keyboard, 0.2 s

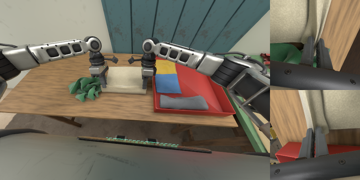R 52 418 287, -7 92 -37, 4 38 93, 5. L -172 418 295, 6 92 -39, -7 -38 -92, 7. Base. Head 5 58. Camera 1269, 0 85 53, 100 0 0

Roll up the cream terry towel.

R> d1 f5 w12 k7 j1 L> d1 f5 w10 k7 x2
